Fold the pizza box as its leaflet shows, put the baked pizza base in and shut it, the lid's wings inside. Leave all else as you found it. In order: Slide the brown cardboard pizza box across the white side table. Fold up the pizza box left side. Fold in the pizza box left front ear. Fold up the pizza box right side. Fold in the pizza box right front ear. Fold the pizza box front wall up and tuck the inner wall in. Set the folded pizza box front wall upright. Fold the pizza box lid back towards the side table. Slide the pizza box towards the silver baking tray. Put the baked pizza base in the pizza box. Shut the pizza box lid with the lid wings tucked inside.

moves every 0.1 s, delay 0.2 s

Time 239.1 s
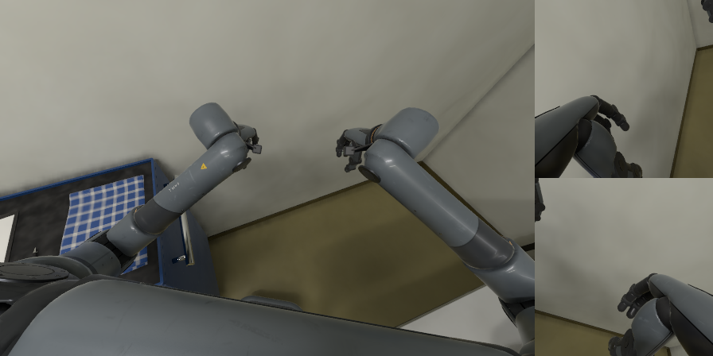C555 R551606347500600500493500600038t517519623i526574625m506574624r485574621e605590256 L481612356501600501471501404033t517487624i527420625m506456575r487459566e411606276

B564495422
B565495420
B565494418
L502500500 B565494418
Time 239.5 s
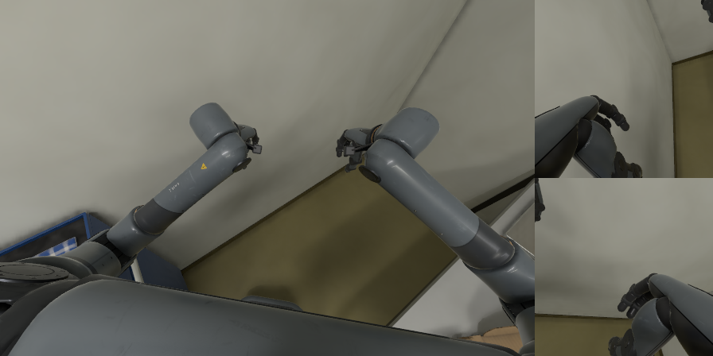C555 R551606347500600500493500600038t517519623i526574625m506574624r485574621e604590256 L481612356501600501471501404033t517487624i527420625m506456575r487459566e410606276

B565495421
B564495423
B561495424
B559495425
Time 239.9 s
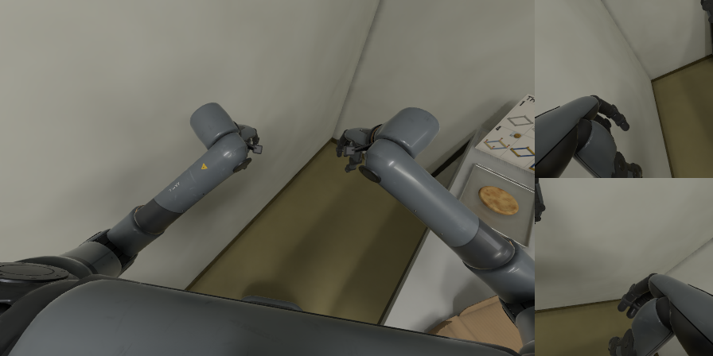C555 R551606347499600500493500600038t517519623i526574625m506574624r485574621e605590255 L481612355500600500471501404033t517487624i527420625m506456575r487459566e412605281

B555495431
L500499498 B553496436
B549496442
B544497448
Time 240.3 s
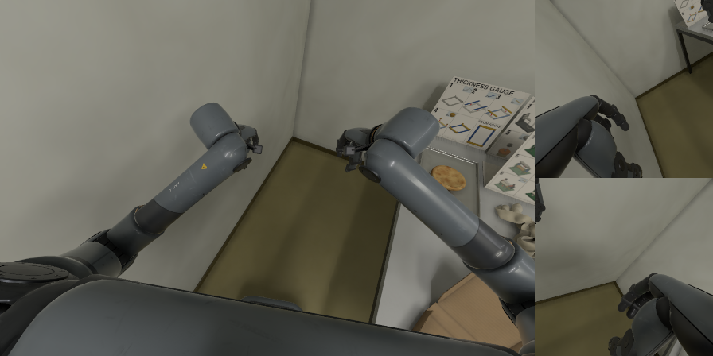C555 R551606347500600500493500600038t517519623i526574625m506574624r485574621e604590255 L481612355501600500471501404033t517487624i527420625m506456575r487459566e411605276

B539497453
B533498462
B528498469
R499499498 B522499478
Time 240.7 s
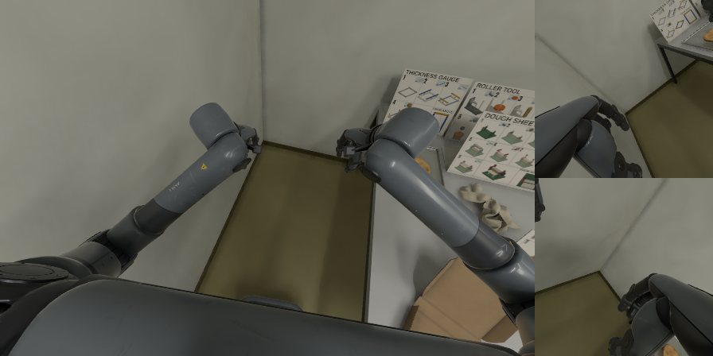C555 R551606347499600499493500600038t517519623i526574625m506574624r485574621e604590255 L481612355500600500471500404033t517487624i527420625m506456575r487459566e411605277

L498499498 B515499486
R497499499 L497499498 B509499493
B504499497
B505499498
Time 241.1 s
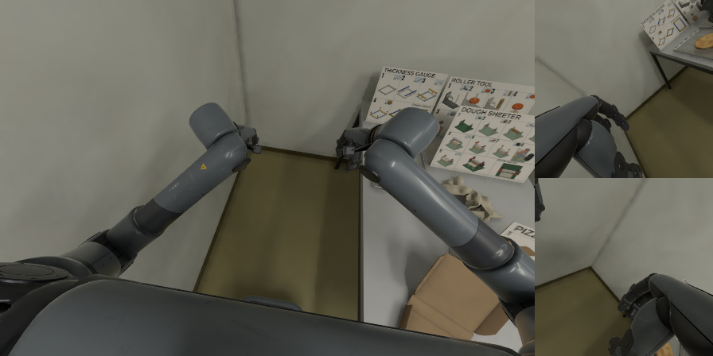C555 R550607347499600500493500600038t517519623i526574625m506574624r485574621e605590255 L480612355500600500471500404033t517487624i527420625m506456575r487459566e411605280

B510499496
B518499495
B526499495
B533499498
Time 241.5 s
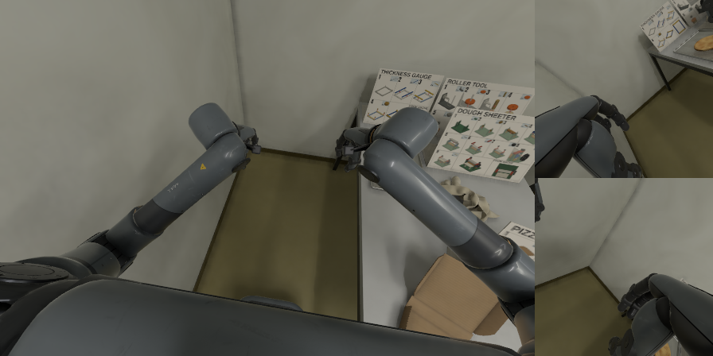C554 R550606347500600500493500600038t517519623i526574625m506574624r485574621e605591257 L481612356501600501471501404033t517487624i527420625m506456575r487459566e412606281

B540500499
B546500499
B552500496
B556500493
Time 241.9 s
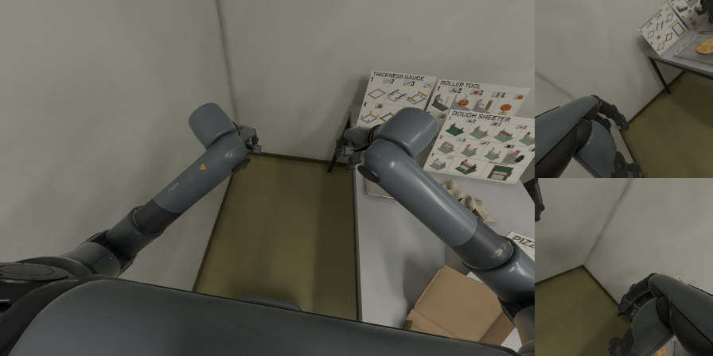C555 R550606347499600500493500600038t517519623i526574625m506574624r485574621e605591254 L480612356500600501471501404033t517487624i527420625m506456575r487459566e411606279

B561500491
B565501489
B567501488
B569501486
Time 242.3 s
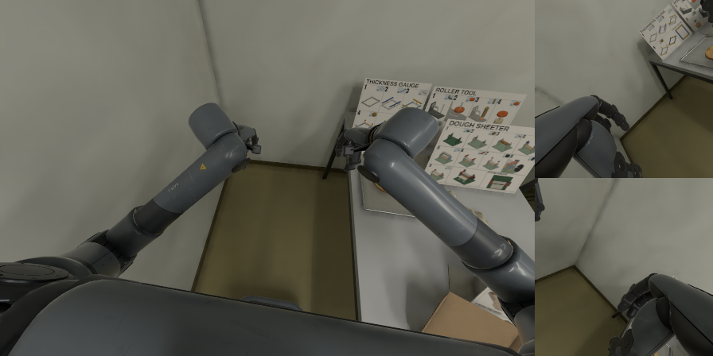C555 R550606347500600500493500600038t517519623i526574625m506574624r485574621e604591254 L480612355501600501471501404033t517487624i527420625m506456575r487459566e411606278

B570500483
B571500482
B570500482
B569500482
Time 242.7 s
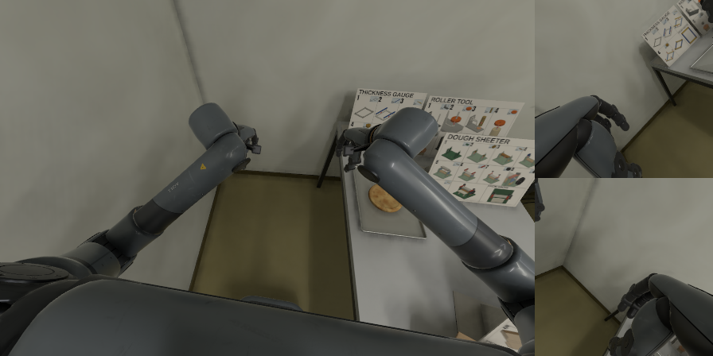C555 R550606347500600500493500600038t517519623i526574625m506574624r485574621e605591253 L480612355501600501471501404033t517487624i527420625m506456575r487459566e411606277

B566500481
B565500482
B560500483
B556500484
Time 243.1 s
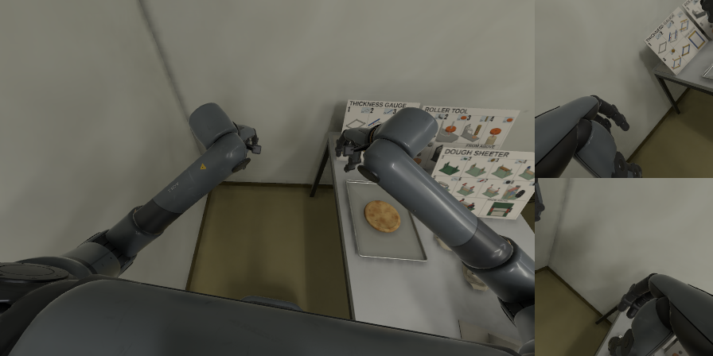C555 R550606347500600500493500600038t517519623i526574625m506574624r485574621e604590253 L480612355500600501471501404033t517487624i527420625m506456575r487459566e411606277

B551500485
B545500487
B539500488
B533500490
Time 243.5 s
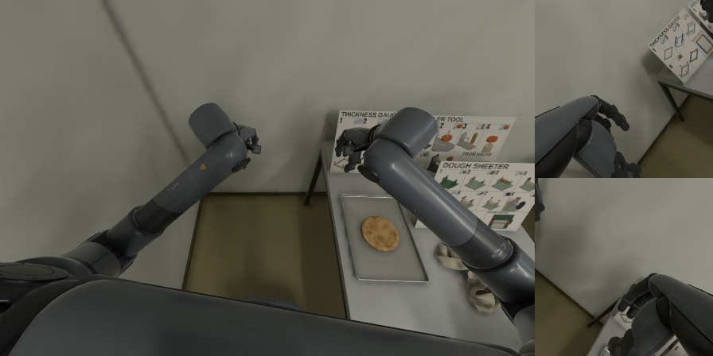C555 R550607347499600499493500600038t517519623i526574625m506574624r485574621e605590255 L480612355500600500471501404033t517487624i527420625m506456575r487459566e412605280

R500499498 B526500493
B519500495
B511500497
B504500498
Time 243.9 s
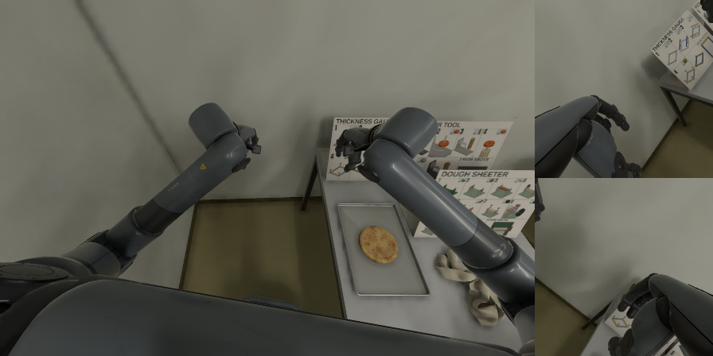C555 R550607347499600499493500600038t517519623i526574625m506574624r485574621e605590255 L480612355500600500471501404033t517487624i527420625m506456575r487459566e412605279

B500500496
B498500490
B498500482
B498500474
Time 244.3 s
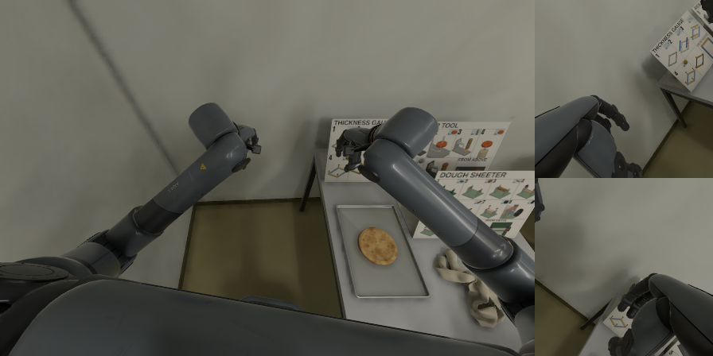C555 R550606347500600500493500600038t517519623i526574625m506574624r485574621e605590257 L480612355501600501471501404033t517487624i527420625m506456575r487459566e412606281

L502500501 B497500467
R502500500 B497500461
B496500455
B496500451
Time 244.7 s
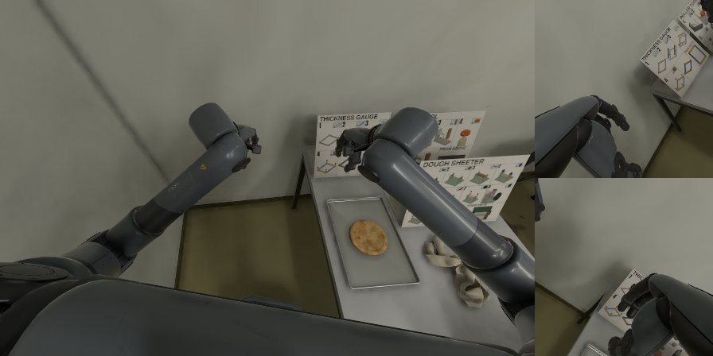C555 R550606347500600500493500600038t517519623i526574625m506574624r485574621e605590257 L481612355501600501471501404033t517487624i527420625m506456575r487459566e411605280

B495500445
B495501440
L501500500 B495501434
R501500499 B495501431
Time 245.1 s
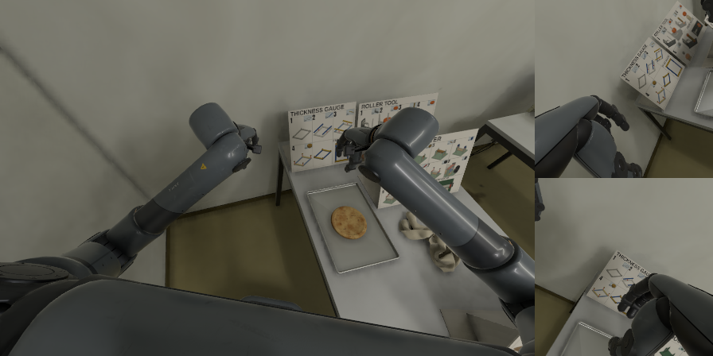C555 R551606347500600500493500600038t517519623i526574625m506574624r485574621e605590259 L481612355501600501471501404033t517487624i527420625m506456575r487459566e411605280

B494501427
B493501424
B493501420
B494501418
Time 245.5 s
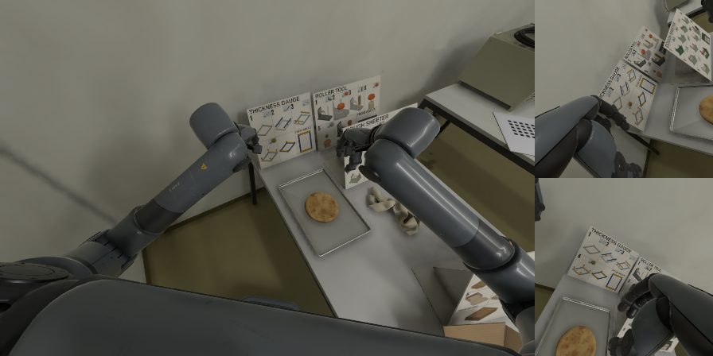C555 R551606347499600500493500600038t517519623i526574625m506574624r485574621e604590259 L481612355500600501471501404033t517487624i527420625m506456575r487459566e410605279

B494501416
B493501415
B493501416
B493501416
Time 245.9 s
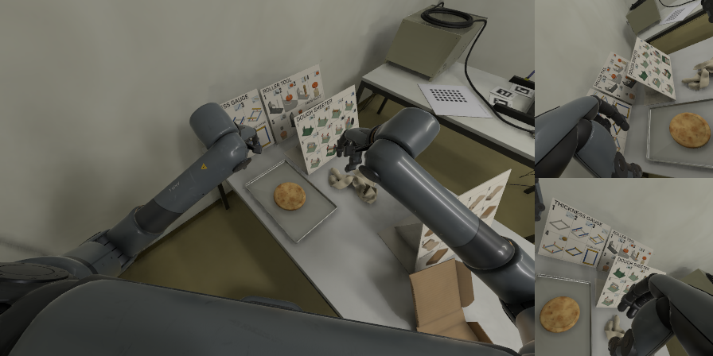C555 R551606347499600500493500600038t517519623i526574625m506574624r485574621e604590259 L481612355500600501471501404033t517487624i527420625m506456575r487459566e410606279

B493501416
B493501417
L500500500 B494501420
B494501421
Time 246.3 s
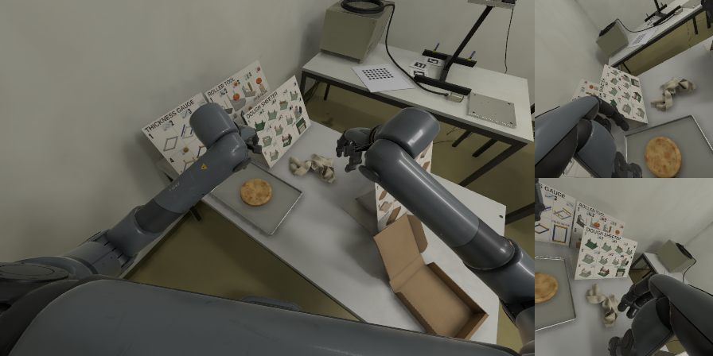C555 R551606347499600500493500600038t517519623i526574625m506574624r485574621e604590259 L481612355500600501471501404033t517487624i527420625m506456575r487459566e410606279

B494501425
B494501428
B495501433
B495501437
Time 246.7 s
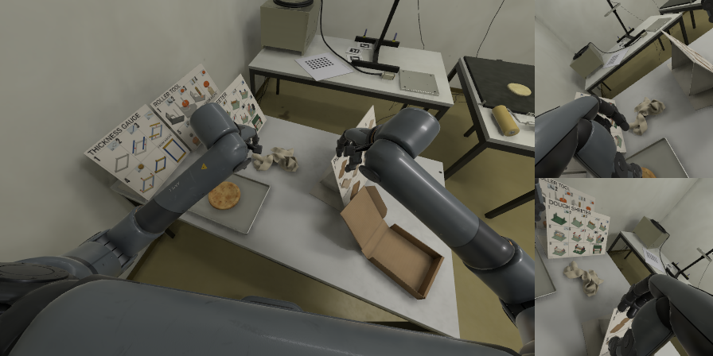C555 R551606347499600500493500600038t517519623i526574625m506574624r485574621e604590259 L481612355500600501471501404033t517487624i527420625m506456575r487459566e411606279

L499500500 B496501441
B496501447
B496501453
L499500500 B497501458
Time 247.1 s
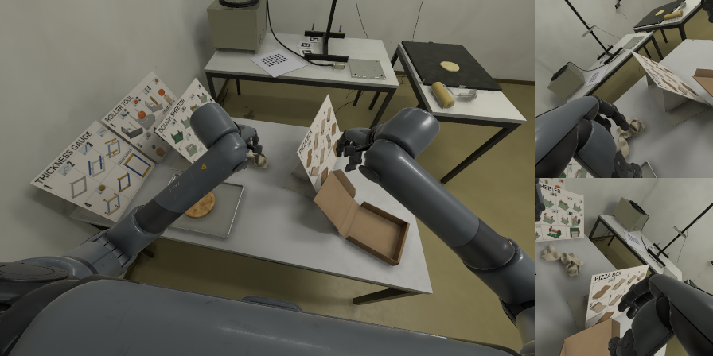C555 R551606347499600500493500600038t517519623i526574625m506574624r485574621e605590258 L481612355500600501471501404033t517487624i527420625m506456575r487459566e411606280

B498501464
R499500500 B498501470
R499500501 B498501477
L499500500 B499501484
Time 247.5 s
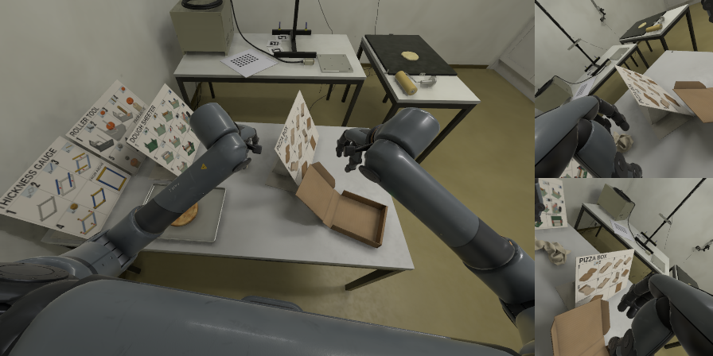C555 R551606347499600500493500600038t517519623i526574625m506574624r485574621e605590257 L481612356500600501471501404033t517487624i527420625m506456575r487459566e411606281

R498500500 L498500499 B500501491
hold
L499500501
hold
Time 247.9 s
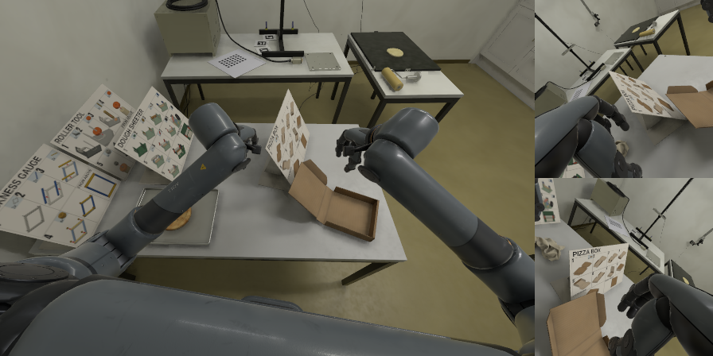C555 R550606347499600500493500600038t517519623i526574625m506574624r485574621e605591256 L480612355500600501471501404033t517487624i527420625m506456575r487459566e412606281

hold
hold
R500501500 L500501500 B500500500
R500504500e500504500 L500504500e500504500
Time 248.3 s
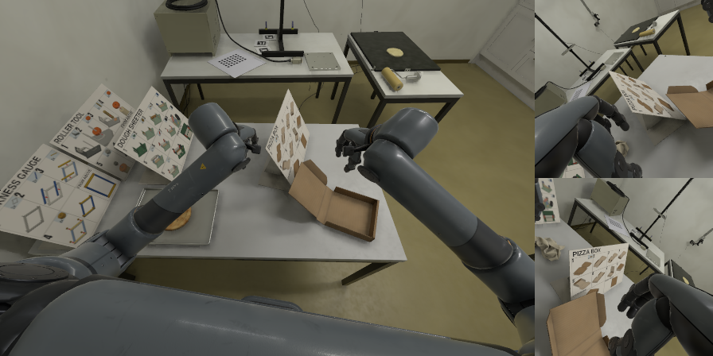C555 R550606347500600500493500600038t517519623i526574625m506574624r485574621e605591256 L480612355500600501471501404033t517487624i527420625m506456575r487459566e412605281

R500510500e500510500 L500510500e500510500
R500515500e500516500 L500515500e500516500
R500520500e500519500 L500520500e500519499
R500524500e500521498 L500524500e499521498
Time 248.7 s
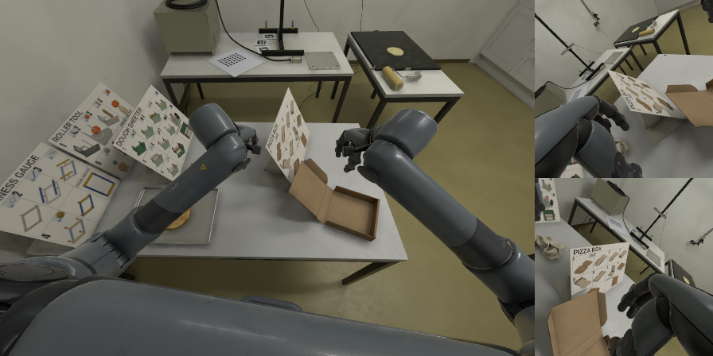C555 R550607347500600500493500600038t517519623i526574625m506574624r485574621e605590256 L480612356501600501471501404033t517487624i527420625m506456575r487459566e412605281

R500524500e500521498 L500524500e499521498
R500521500e500521499 L499521500e500520499
R500519500e500520500 L500519500e500520500
R500520500e500520500 L500520499e500520500
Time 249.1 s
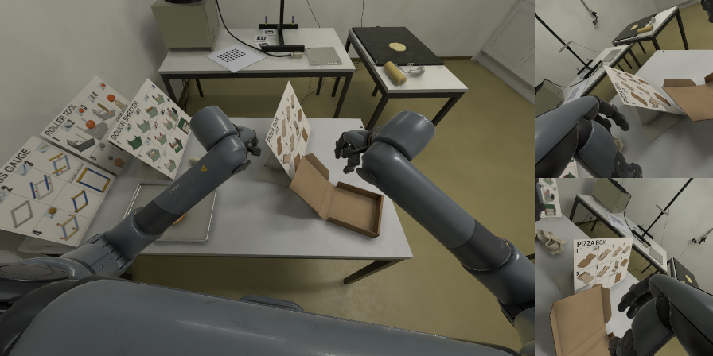C555 R550608347500600500493500600038t517519623i526574625m506574624r485574621e605590255 L480614356500600501471501404033t517487624i527420625m506456575r487459566e412605280

R500521500e500521500 L500521500e500521500
R500521500e500521500 L500521500e500521500
R500519500e500520500 L500520500e500521501
R500519500e500520500 L500519500e500520500
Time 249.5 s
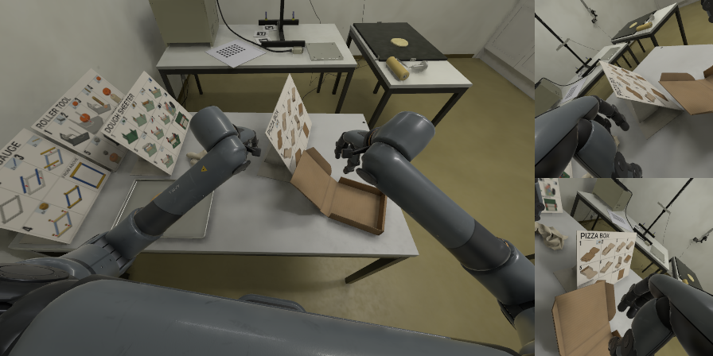C555 R550608347500600500493500600038t517519623i526574625m506574624r485574621e605590255 L480614356500600501471501404033t517487624i527420625m506456575r487459566e412605280

R500519500e500520500 L500519500e500520501
R500519500e500520500 L500519500e500520500
R500519500e500520500 L500520500e500520500
R500521499e500520500 L500520500e500520500
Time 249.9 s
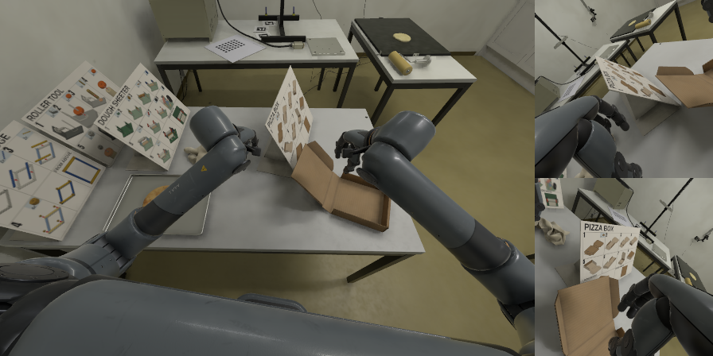C555 R550608347499600500493500600038t517519623i526574625m506574624r485574621e605590255 L480614356500600501471501404033t517487624i527420625m506456575r487459566e412605280

R500521499e500521500 L500521499e500521500
R500521500e500521500 L500520499e500521500
R500519500e500520501 L500520500e500520500
R499518500e500520501 L500518500e500520501
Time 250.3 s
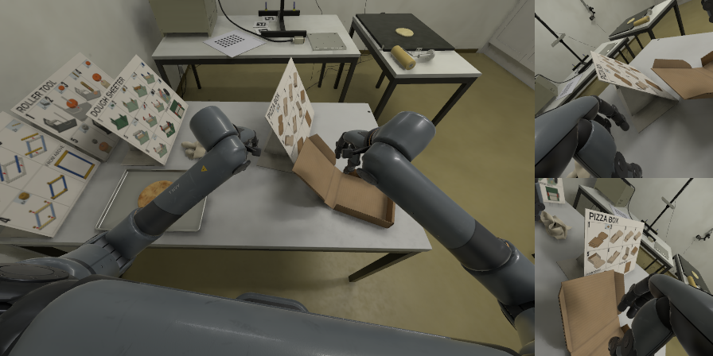C555 R550608347500600500493500600038t517519623i526574625m506574624r485574621e605590255 L480614355500600501471501404033t517487624i527420625m506456575r487459566e412605280

R500515500e500519502 L500515500e501519503
R500510500e501514502 L500510500e501514503
hold
hold
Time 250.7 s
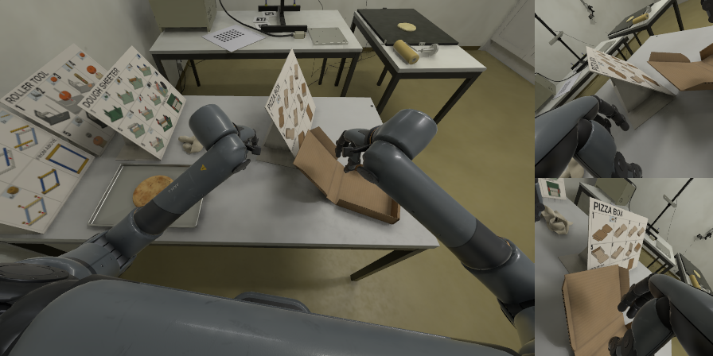C555 R550606347499600500493500600038t517519623i526574625m506574624r485574621e605591256 L480612355500600501471501404033t517487624i527420625m506456575r487459566e412605281

hold
hold
hold
R522509498500488500500
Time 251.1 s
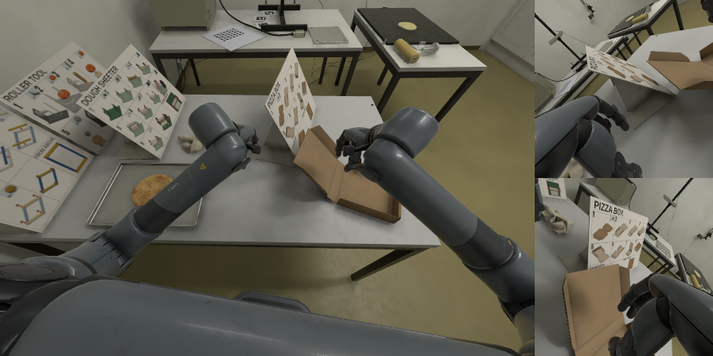C555 R550606347500600500493500600038t517519623i526574625m506574624r485574621e605590256 L480612355501600501471501404033t517487624i527420625m506456575r487459566e412605281

R544516495500476500500
R554518494501472501500
R554518495501472501500
R552518496501473501500
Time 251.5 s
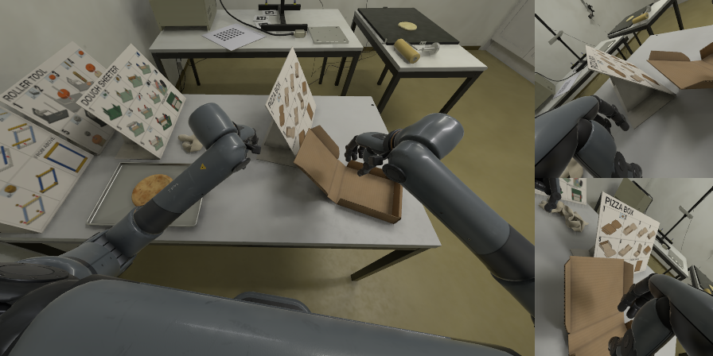C555 R562611345500600499470500595038t517519623i526574625m506574624r485574621e610587248 L480612355501600501471501404033t517487624i527420625m506456575r487459566e412605281

R552518496501472500500e508486490
R551518496501472500500e504493501
R551518495500472501500e501496510 L500500500
R551518495500472501500
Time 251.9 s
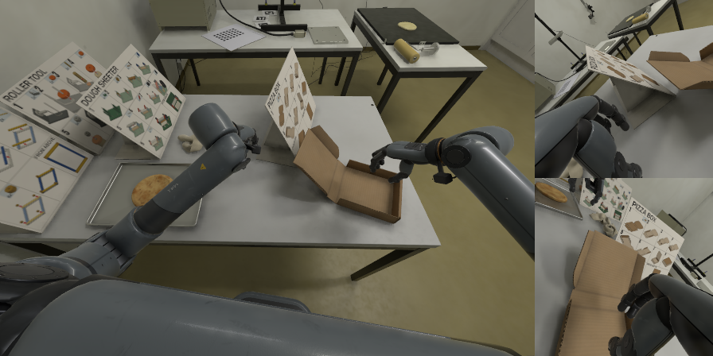C555 R585619343499600501434499575038t517519623i526574625m506574624r485574621e617579238 L480612355501600501471501404033t517487624i527420625m506456575r487459566e412605281

R547521496501474500500
R531534497501482500500
R515542498500491500500
R505530498499496499500
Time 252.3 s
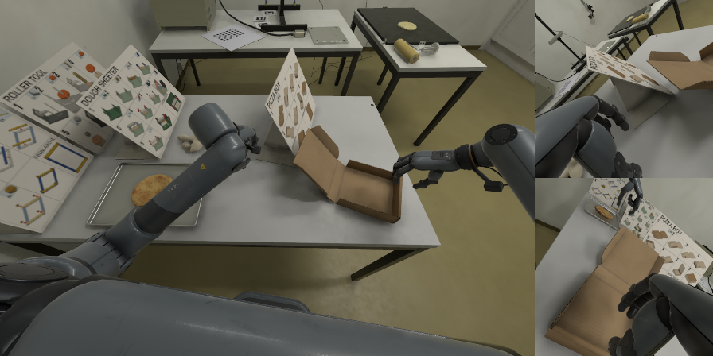C555 R606628342497600501411497545038t517519623i526574625m506574624r485574621e616578245 L480612355500600501471501404033t517487624i527420625m506456575r487459566e412605281

R501510499
hold
hold
hold
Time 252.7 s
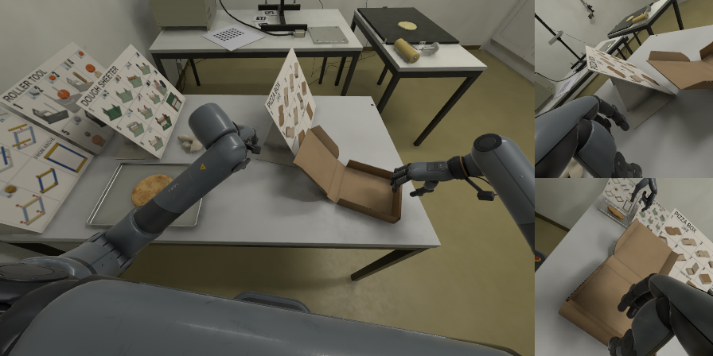C555 R608638341497600500408497539038t517519623i526574625m506574624r485574621e613581249 L480612355500600501471501404033t517487624i527420625m506456575r487459566e412605281

R500509501t500502500i500497500m500498500r500497500
R500518501t500504500i500495500m500495500r500495500
R500521501501499500500
R501518501t500499500i500499500m500501500
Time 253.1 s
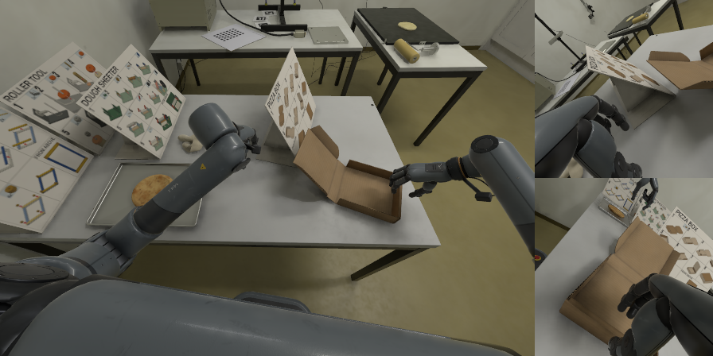C555 R608641341497600500408497539036t517520623i526573625m506573624r485573621e613582249 L480612356500600501471501404033t517487624i527420625m506456575r487459566e412605281

R501517500500499500500t500505500i500497500m500499500
R500514500t500500501i500499500
R500508500t500502500i500498500m500499500
Rt501507499i500496499m500497500
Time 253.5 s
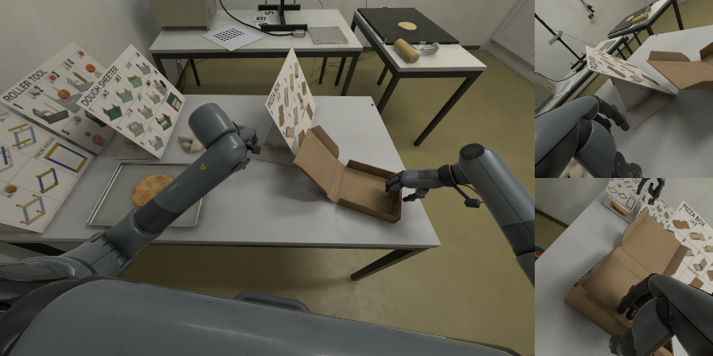C555 R608649341497600500408497538030t517524623i526569625m506571624r485570621e611585251 L480612355500600501471501404033t517487624i527420625m506456575r487459566e412605281

Rt500501500i500501500m500499500
Rt500499500
Rt500500501i500499500m500498500r500497500
R500500500t500503500i500496500m500495500r500495500
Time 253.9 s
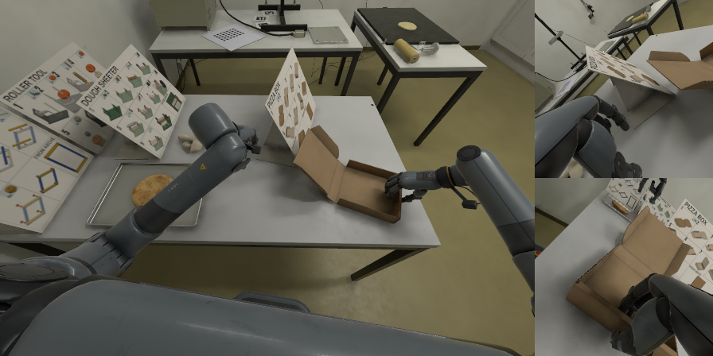C555 R608650341497600501408497538024t517527623i525567624m506568624r485570621e610586252 L480612355500600501471501404033t517487624i527420625m506456575r487459566e412605281

Rt500504500r500495500
Rt500505500i500496500m500495500r500495500
Ri500496500m500495500r500495500
Rt500504500i500496500m500495500r500495500
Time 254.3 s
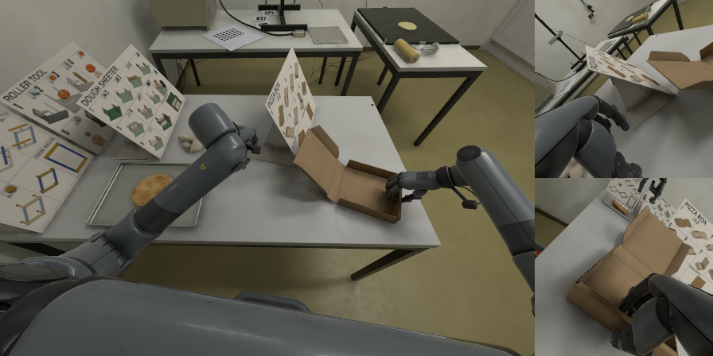C555 R608650341497600501408497538019t517529623i525564624m506564624r486565621e610586252 L480612355500600501471501404033t517487624i527420625m506456575r487459566e412605281

Rt500504500i500496500m500495500r500495500
Rt500504500i500496500m500495500r500495500
Rt500504500i500496500m500495500r500495500
Rt500499500i500495500m500500499r500494500
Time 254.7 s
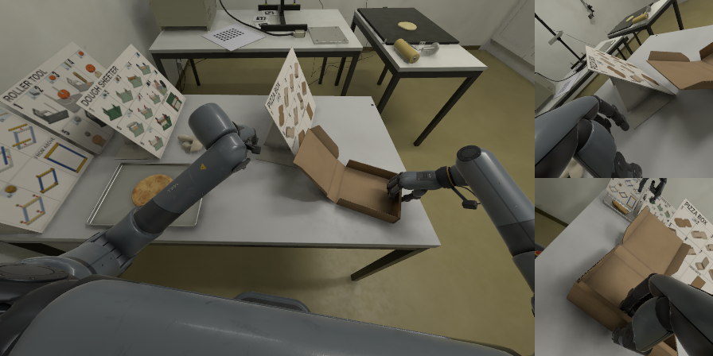C555 R608650341497600501408497538009t517533624i525560625m506558625r486559621e610586252 L480612355500600501471501404033t517487624i527420625m506456575r487459566e412605281

Ri500495500m500501499r500500499
Rt500503499i500499500m500499499r500498499
Rt501515496i500496498m500495499r500498499
Rt502526491i499490495m500492498
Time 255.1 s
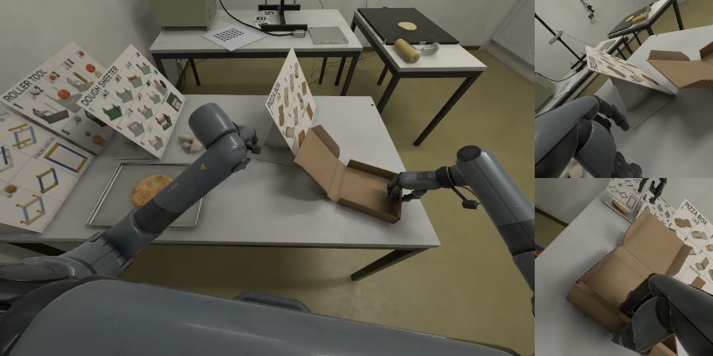C555 R608650341497600501408497538009t517531624i524556625m506558624r487556621e610586252 L480612355500600501471501404033t517487624i527420625m506456575r487459566e412605281

Rt504531487i499485493m500491496r500496498
Rr500495498
R499500499500501500500m500491496
R496500491500508500500
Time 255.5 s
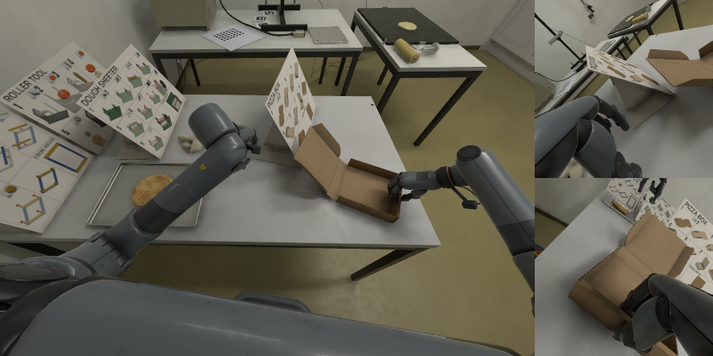C555 R608650341497600501408497538004t517536623i524556624m506556624r487555621e610586252 L480612355500600501471501404033t517487624i527420625m506456575r487459566e412605281

R492500483500516500500t503527488
R488500479500519500500
R487500479500520500500
R486500480500520500500
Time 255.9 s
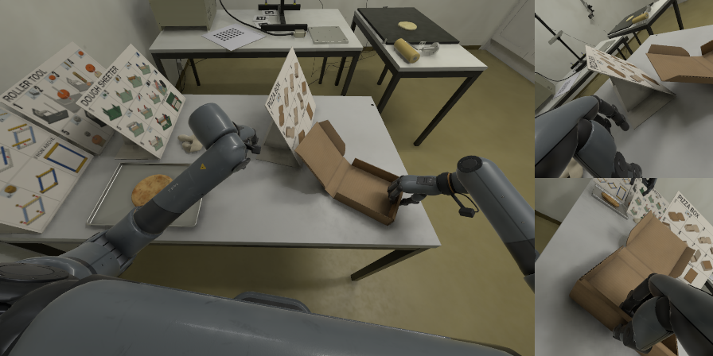C555 R606650337498600501415497552003t517536623i524556624m506555624r487555621e612586243 L480612355500600501471501404033t517487624i527420625m506456575r487459566e412605281

R485501481500519500500e502494463
R485500483500519500500
R484501483500519500500
R483501485500520500500
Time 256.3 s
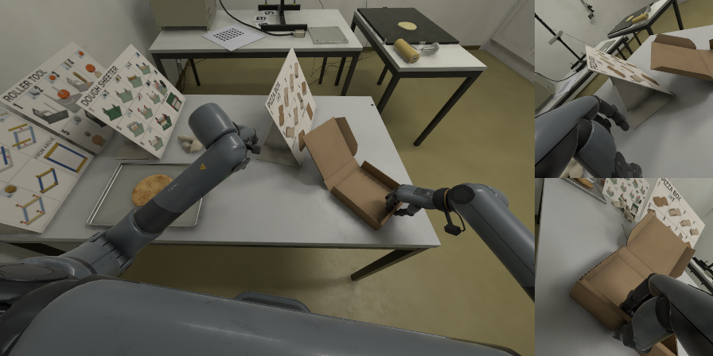C555 R600650328498600501433498574003t517536623i524556624m506555624r487555621e613585226 L480612355501600501471501404033t517487624i527420625m506456575r487459566e412605281

R482501486500519501500
R482500487500519501500
R481500488500519500500
R477501490500519500500
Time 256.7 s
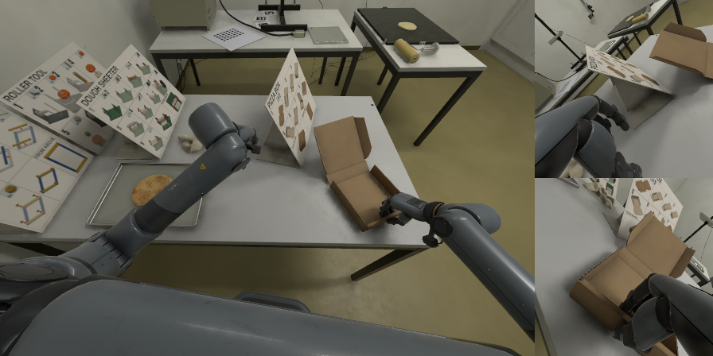C555 R592650322498600502458497591003t517536623i524556624m506555624r487555621e610585214 L480612356501600501471501404033t517487624i527420625m506456575r487459566e412605281

R472501492500519500500
R468501495500517499500
R463501498500517499500
R461501500500516500500
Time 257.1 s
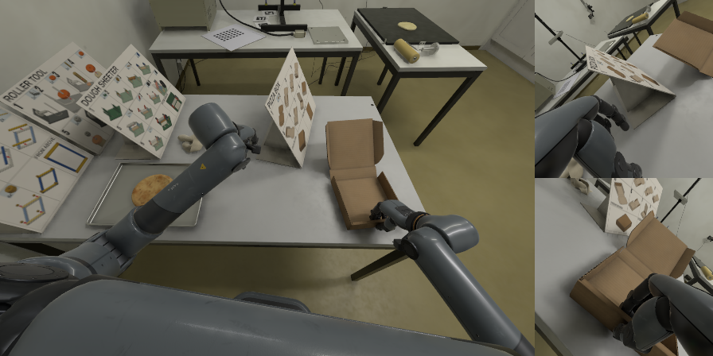C555 R581650318499600503485497599003t517536623i524556624m506555624r487555621e598595205 L480612356500600501471501404033t517487624i527420625m506456575r487459566e412605281

R459501501500516500500
R461501501499516500500
R461501501499516500500
R461501503500516499500
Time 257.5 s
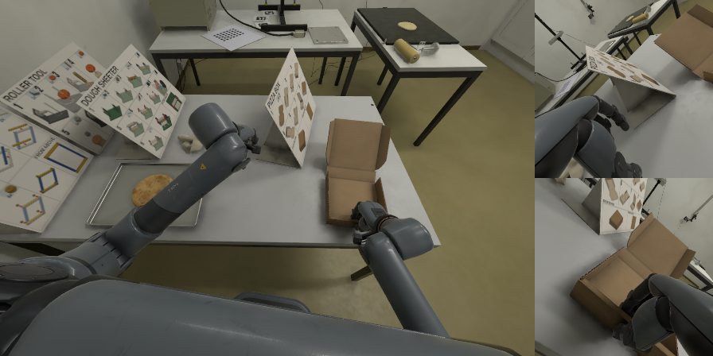C555 R565650318499600503510497599003t517536623i524556624m506555624r487554621e580607204 L480612356500600501471501404033t517487624i527420625m506456575r487459566e412605281

R461501504500516499500
R461501505500516500500m500490495e473510517
R462501506500516500500e489509523
R464501506500516500500e495508528
